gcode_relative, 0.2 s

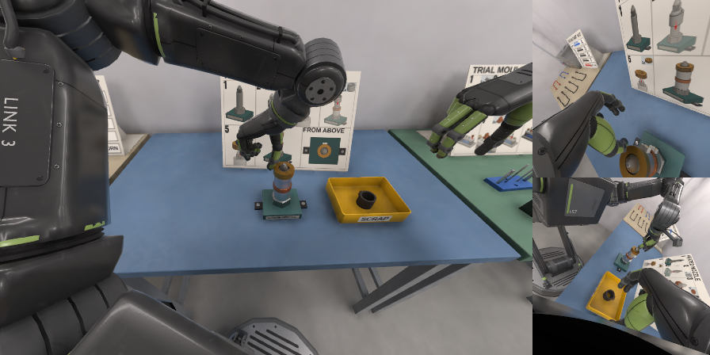R 489 -201 1068, 0 0 -100, -38 93 0, 63, tips 15 7 124, 24 86 125, 6 85 125, -10 40 66, -22 39 60. L 411 169 995, -1 0 -100, -17 -98 0, 50, tips 4 -19 123, 24 -84 125, 6 -84 125, -10 -40 66, -21 -39 60. Base. Head 22 43. Camera 97 33 1254, 68 27 -68, 37 -93 0

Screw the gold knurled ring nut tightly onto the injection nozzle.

T1 G91 G1 X1.7 Y0.2 Z-0.8 A0.0 B0.0 C0.0 S63.1
T2 G91 G1 X0.2 Y-17.1 Z0.0 A0.0 B0.0 C7.9 S57.2
T2 M100 (thumb) 2.5 0.0 0.2
M100 (base) 0.2 0.3 0.0
